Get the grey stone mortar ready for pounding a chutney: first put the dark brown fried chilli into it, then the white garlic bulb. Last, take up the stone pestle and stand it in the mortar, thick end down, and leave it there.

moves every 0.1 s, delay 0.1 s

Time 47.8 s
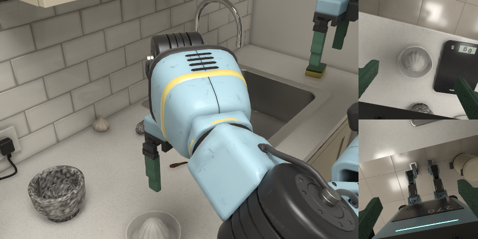C533 R581582434500600500568500573110e621561490 L499609374500600500432500427110e521566301

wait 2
L500500499
L499500498501500500500
L498501496502500500500
L498502495502500499500e502505493
L498502494503500499500e503505492
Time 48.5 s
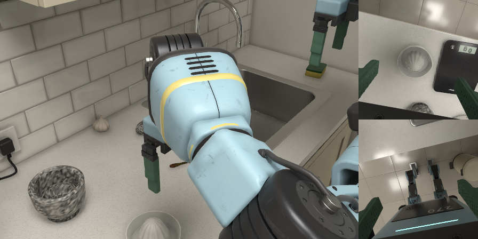C533 R581582434500600500568500573110e622561490 L498610373500600502432501427110e522568299

L497502494504501499500e503508490
L497503493504501499500e503511489
L497504492505501499500e503514488
L497504492506502499500e503516487
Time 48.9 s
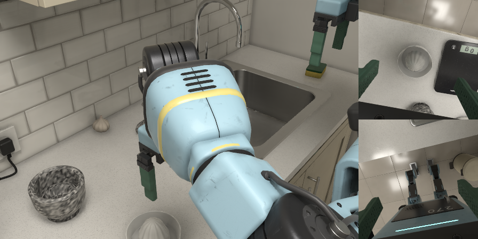C533 R581582434500600500568500573110e621562490 L497611370502600508431507428110e523572294

L497505493506502499500e502517487
L498507494507503499500e501520488
L498508496508504499500e502522488
L499510499508505498500e500525490
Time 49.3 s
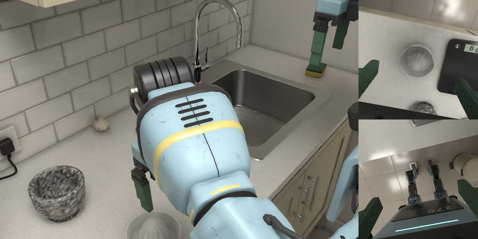C533 R581582434500600500568500573110e622561490 L496613367505598518429516432110e523581288

L500510502509506498500e498527493
L501510505509507498500e497529494
L502511508509508499500e495529498
L503511512510509499500e494529501
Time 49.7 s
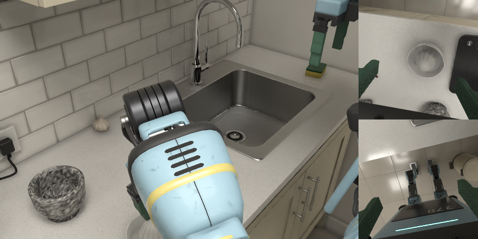C533 R581582434500600500568500573110e621562490 L496617368510595529424526441110e522591286

L504510516511511498500e492528503
Re500500500 L500500500500500500500e500500500
hold
hold
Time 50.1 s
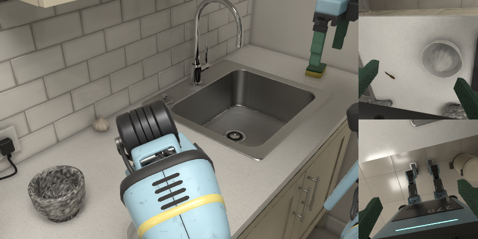C533 R581582434500600500568500573110e621561490 L497621371514592537419532450110e521599286

hold
hold
R500501501
R503502507e509498506
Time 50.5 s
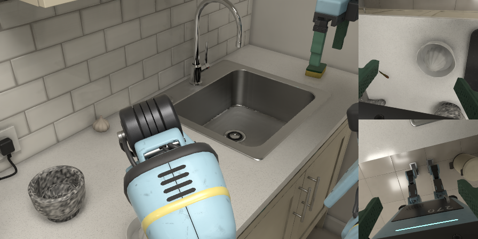C533 R581582434500600500568500573110e621562490 L496620370513593536420531448110e521597286

R506504516e520494512
R511508529e534493520
R516511540e546494525
R519513548e551498526
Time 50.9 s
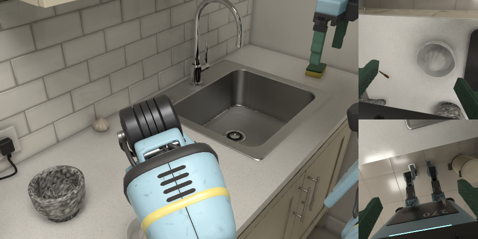C533 R584584441500600500568500573110e630560495 L496620370513592536420531448110e521598286

R520513551e547508526
R521514551e541518526
R521515551e543517521
R519513547e541513515
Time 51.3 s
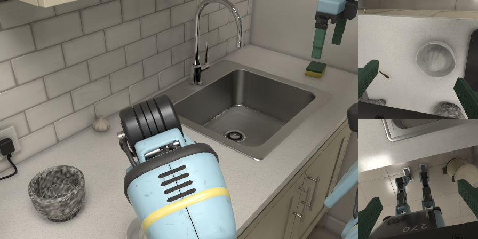C533 R594590462500600500568500573110e651563506 L497620370513592536420531448110e521598286

R517511540
R511506529
R506505519
R502502509
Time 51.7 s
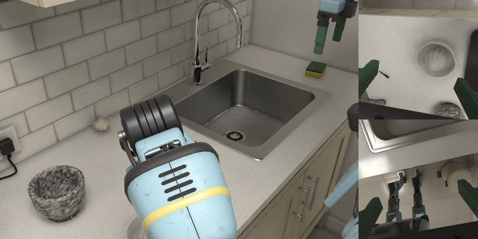C533 R602595480500600500568501573110e667571512 L497620370513593536420531448110e521597286

hold
R500500500
hold
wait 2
L500501500501501500500
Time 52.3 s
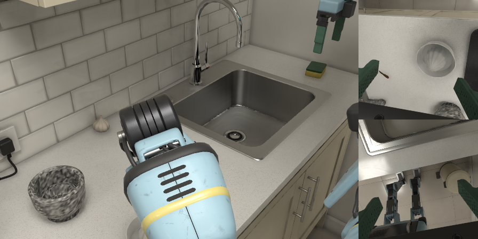C533 R602596482500600500568500573110e667571512 L497620370513593536420531448110e521597286

L499502501
L498504502502502499500
L499504503502504499500e500504501
L499506504503505500500e498506501
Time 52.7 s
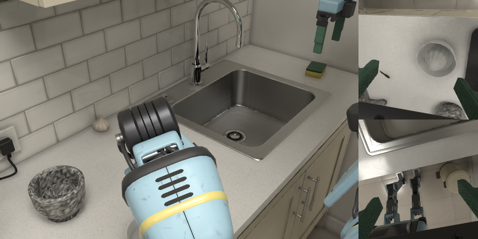C533 R602596482500600500568500573110e667571512 L496621371514592537420532450110e520601287

L498506505503505500500e498510502
L498508507504506499500
L498508509504508499500e493515507
L499511511504509499500
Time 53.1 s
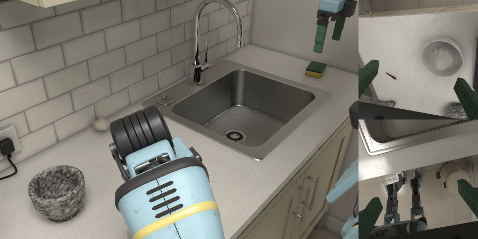C533 R602595482500600500568500573110e667570512 L496624373519589541415536460110e518607289

L500508514505510501500e491515511
L501508517506511501500e491514512
L502509520506513501500e490514514
L503508523505514501500e487513519
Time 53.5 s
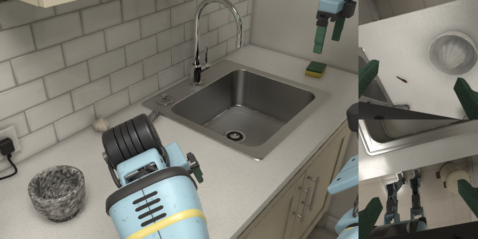C533 R602596482500600500568500573110e667571512 L496628379525586544411538475110e515612293

L504507526505515502500e486512522
L505506529505517503500e485510525
L507504531504518504500e484506528
R500500500 L509503532503518505500e484502530
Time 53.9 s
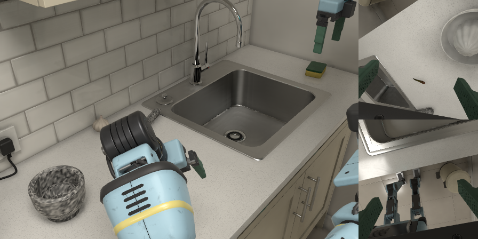C533 R602596482500600500568500573110e667571512 L498631390533584543407537500110e509617303

L510501533503519507500e485498531
L511500533503520508500e486494532
L512499533502520508500e487491533
L512497532501521509500e487485536
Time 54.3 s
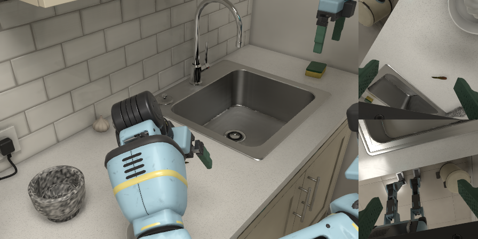C533 R602595482500600500568500573110e667571512 L503632405537585537408527529110e503617317

L512495530499520511500e489482535
L511495527499520512500e492479533
L510494525498520512500e494475532
L509493522497518512500e496472532
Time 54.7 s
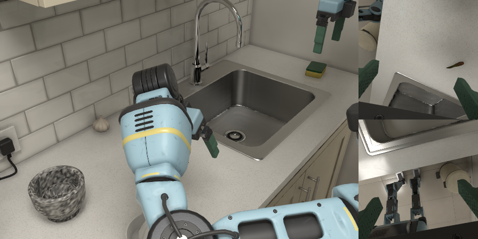C533 R602595482500600500568500573110e667571512 L509630419532592524421512561110e498606337

L507493520496517513500e499471529
L504491518496516514500e502467527
L503491515495516514500e504467524
L501492512494514513500e505471521
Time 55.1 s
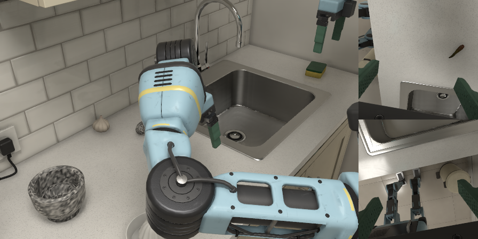C533 R602595482500600500568500573110e667570512 L512627427519597513436503577110e499596346

L498490510494512513500e507470519
L497489507494511513500e508471516
L496488505495510512500e510472513
L495490504495508511500e510474512
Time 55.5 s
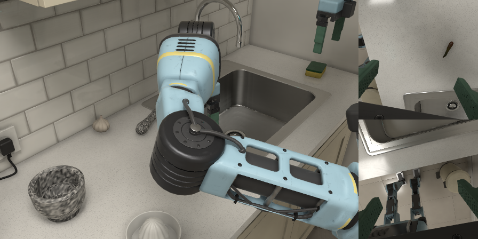C533 R602595482500600500568500573110e667571512 L512622432501600502453498588110e502583355

L494491503495507510500e510477511
L494489502495506509500e510479509
L495491501495504508500e509483507
L495491500496503507500e508485505
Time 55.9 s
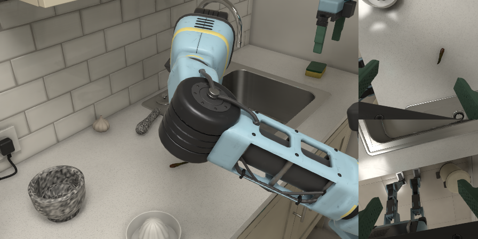C533 R602596482500600500568500573110e667571512 L509618433485599496464499593110e507572359

L496492500497503505500e506489503
L497495500498502504500e504493501
Le503495501
hold
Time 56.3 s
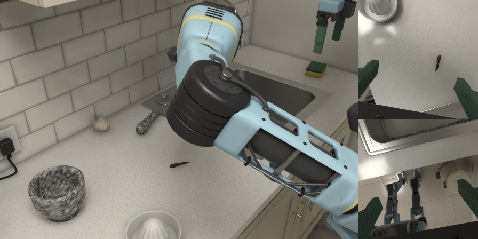C533 R602596482500600500568500573110e667571512 L508615433476597492467500595110e509567361

L500500500
hold
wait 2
R498503501e495507502 L500504500e496509503
R497509501e486523507 L499511500e489528504
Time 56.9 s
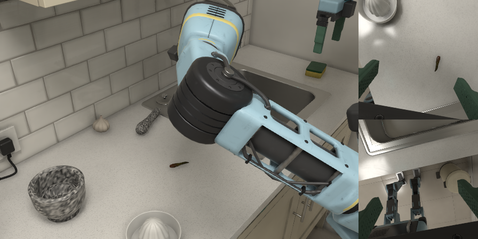C533 R602596482500600500568500573110e667571512 L508614433476597492468500595110e510566361

R497517501499500499500e482535510 L499519501499501499500e485543506
R498522501e487534508 L499523501e485548508
R500525501e495528506 L500525500e487548507
R502525499e499524504 L501525499e489545506
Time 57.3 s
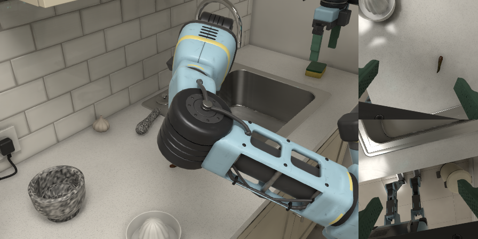C533 R601603483501600499568500573110e661583515 L507622434477597491468501595110e504583364

R501522499e499522503 L500522499e492540506
R500521500e498522503 L500521500e494535506
R500521500e498521503 L500521500e495529504
R501518500e499518502 L500517500e497520502
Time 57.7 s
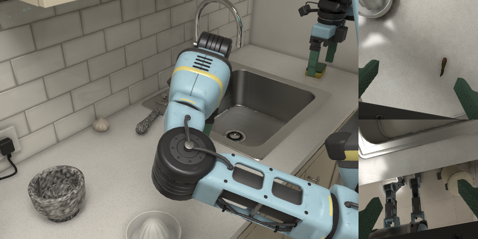C533 R601615482501600499568500573110e660596517 L507634433477597491468501595110e500604367

R501516500e499517502 L500516500e498518501
R500517500e498518502 L501517500e498518501
R500518500e498518502 L500518500e498517501
R500518500e499518502 L500518500e498517500
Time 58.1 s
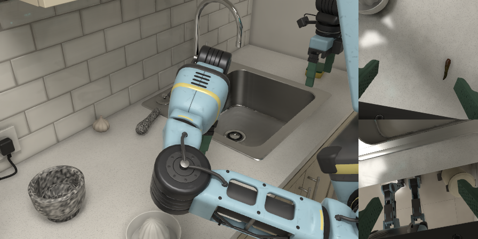C533 R602621482500600499568500573110e660602518 L507641433476597491468501595110e499610367

R500518499e499519502 L500518500501500501500e498518500
R501517499e498519502 L500516500e498518501
R501511499501500501500e498515501 L500510500e499514501
hold
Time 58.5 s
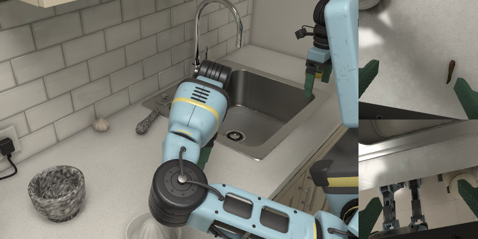C533 R602630482500600500568500573110e659612519 L507649433476597492468500595110e498619367

L501500499
hold
L500502500
hold
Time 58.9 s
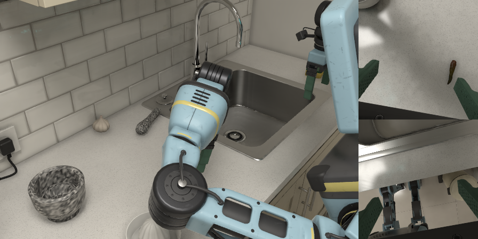C533 R602630482500600500568500573110e659612519 L508649433476597492468500595110e498619367

hold
Le502491497
Le505480494
Le506477492
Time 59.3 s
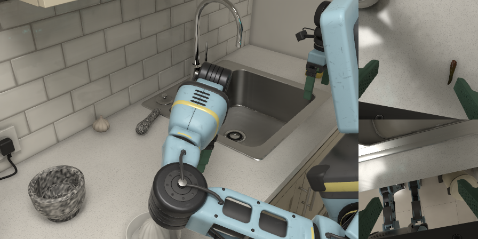C533 R602630482500600500568500573110e659612519 L508649433476597492468500595110e498618367

Le507478494
Le508478495
Le509478495
Le511476495
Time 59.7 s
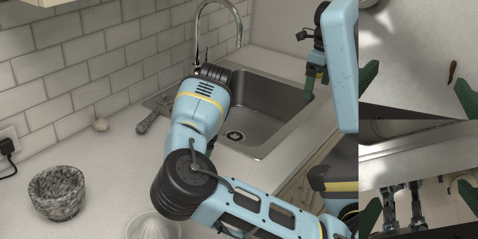C533 R602630482500600500568500573110e659612519 L508650433476597492468500595110e501608364

Le512476496
hold
Le503494500
hold
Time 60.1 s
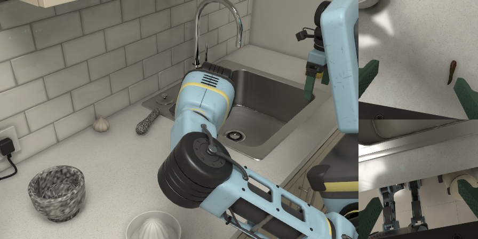C533 R602630482500600500568500573110e659612519 L508649433475597492468500595110e505599362

hold
L500501501500500500460
L496506506500499500460
L492513513500499500460
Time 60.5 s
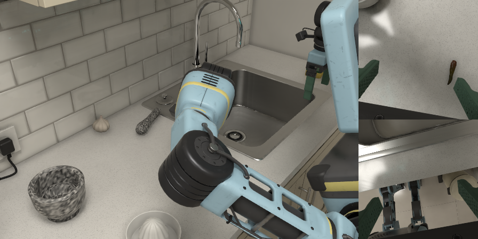C533 R602630482500600500568500573110e659612519 L508650433476597492468500595103e506598362

L486521520500499500460
L483525525500499500460
L481527527500499501472e501512526
L482526526500499501500
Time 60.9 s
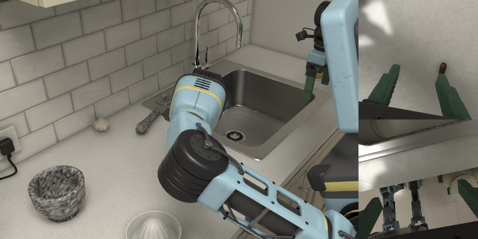C533 R602630482500600500568500573110e659612519 L502658442476597491467500594045e505603370

L486522520
L490520512
L493517505
L495514502500500500476
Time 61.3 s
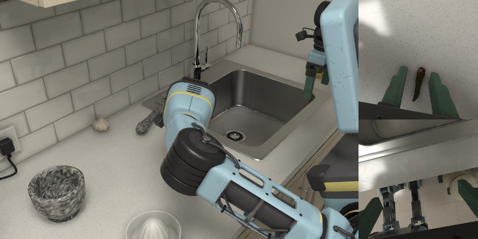C533 R602630482500600500568500573110e659612519 L496669451475597491466500594032e505610379

L498508501
L500504500
hold
hold
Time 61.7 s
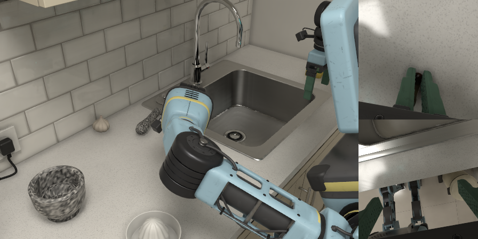C533 R602630482500600500568500573110e659612519 L495672451475597491466500594010e505611380

L500502499500500500497
L500500499500500500497
L499492498500500500497
L498481497500500500497
L492469495500501500500e504486494
L486464493500502501500e505483493
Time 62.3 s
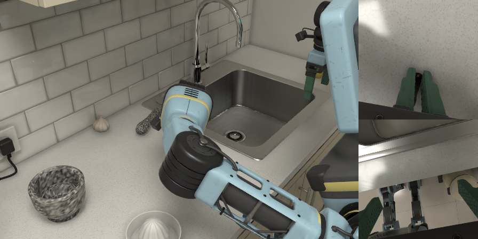C533 R602630482500600500568500573110e659612519 L494666450475597491466500594010e505608377

L485470493500502501500
L488481494499502500500
L493491497
L498497499
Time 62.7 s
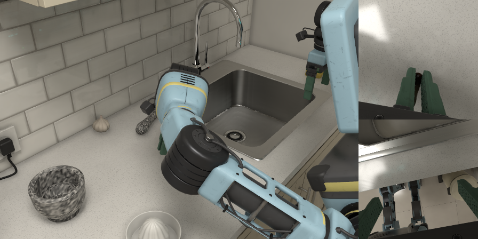C533 R602630482500600500568500573110e659612519 L489655448474596492468500595010e506604375

L500500500500500501500
hold
hold
L493498495500501500500
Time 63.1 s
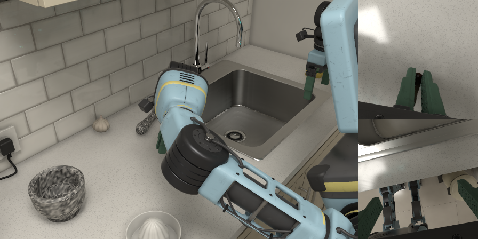C533 R602630482500600500568500573110e659612519 L488654448474596492469500595010e506604375

L484496490500503501500
L473493484500504501500
L464491480500506501500
L456489476500507502500e495500480
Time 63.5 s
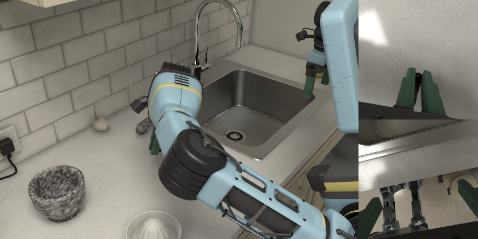C533 R602630482500600500568500573110e659612519 L481653444473596493472500596010e504605371

L452489473500507503500e495500482
L452489473499507503500e496502484
L452490475499507502500e496505490
L452488476500507502500e497504492
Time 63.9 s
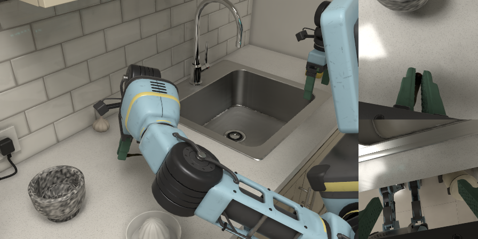C533 R602630482500600500568500573110e659612519 L461648433469595495483499599010e502606363

L452487474500508503500e498502494
L451487472499508503500
L452487472499507503500
L455489475500507503500
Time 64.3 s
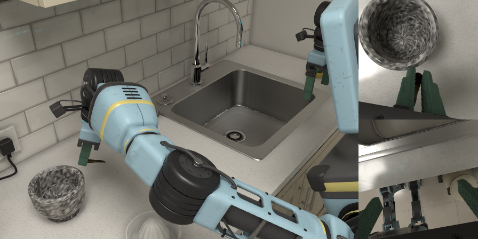C533 R602630482500600500568500573110e659612519 L439643422466594498494500600010e501608362

L461492479500506503500
L472495485500504502500
L482496491499503501500
L491498497499502501500
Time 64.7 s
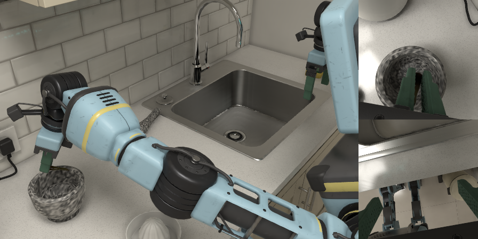C533 R602630482500600500568500573110e659612519 L422639413463593502503499600010e501611368

hold
hold
L500500500
L500500500
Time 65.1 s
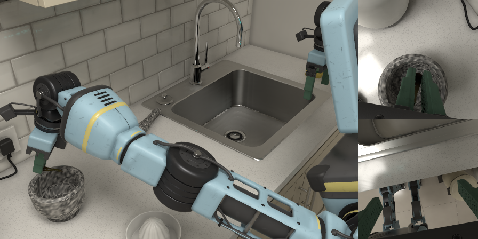C533 R602630482500600500568500573110e659612519 L419638412463593502505500600010e502611372

hold
L500501500
L504508501
L509518501
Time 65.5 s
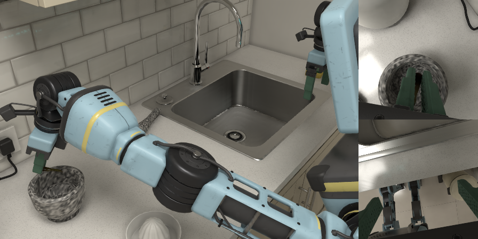C533 R602630482500600500568500573110e659612519 L420639412463593501505500600010e501611369

L512528501e493503465
L513534501
L509531501
L503525500
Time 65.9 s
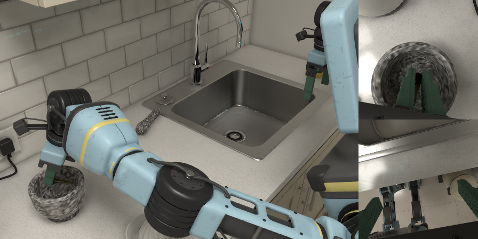C533 R602630482500600500568500573110e659612519 L424650413462593501505500600010e498613358

L498520500
L496518499
L495517500
L496514501
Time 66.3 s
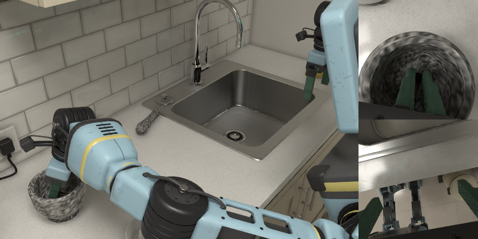C533 R602630482500600500568500573110e659612519 L424660412462593501505500600010e496618355

L498508501
hold
hold
L500500500500500500511
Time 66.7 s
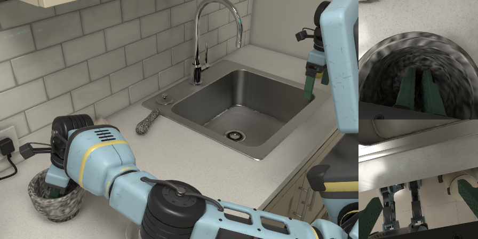C533 R602630482500600500568500573110e659612519 L423663413463593502505500600010e496619356

hold
hold
hold
L501499500
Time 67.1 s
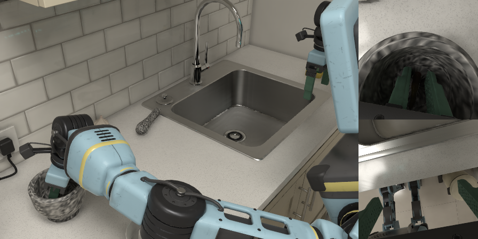C533 R602630482500600500568500573110e659612519 L423663413463593502505500600021e496619356

L503491499
L505480498
L507465499501502503500e505482492
L508455501502505506500e507478486
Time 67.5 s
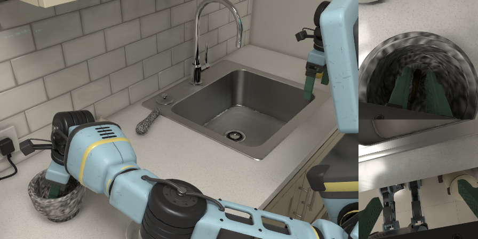C533 R602630482500600500568500573110e659612519 L424659412463593502505500600021e496618355

L507451506504509509500e507480484
L506456514505511511540e505488486
L509474530505512512540
L512494546505513513540
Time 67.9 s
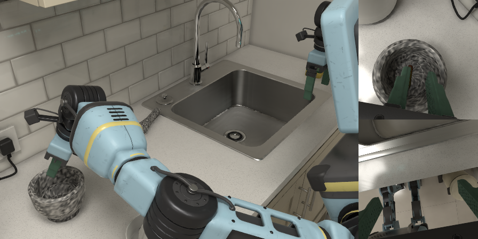C533 R602630482500600500568500573110e659612519 L428637417450585514519495598038e499609348

L513510555505512513535
L513515557505512512500
L513518557505512512500e498507518
L511519556505512512500e499507520
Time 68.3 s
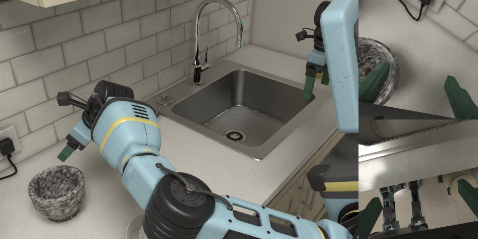C533 R602630482500600500568500573110e659612519 L434641437440575529536493593080e498612352

L511518556505512512500e499509524
L512518556505511512500
L513517556505511512500
L514515555505512512500
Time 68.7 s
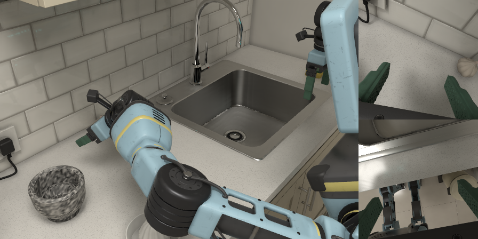C533 R602630482500600500568500573110e659612519 L441650465434559547555495583080e498617367

L514513554505511512500
L512511549505510511500
L509508537504508508500e506509523
L505506523502505505500e505505516
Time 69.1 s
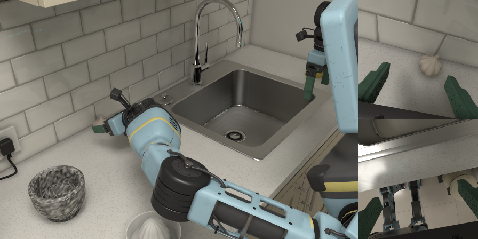C533 R602630482500600500568500573110e659612519 L448655487435544562568499573080e501623380

L502502510501502503500
hold
hold
hold
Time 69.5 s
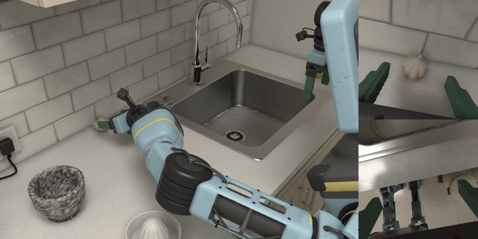C533 R602630482500600500568500573110e659612519 L449656491435541564571500571080e501624382

hold
hold
hold
L499500499
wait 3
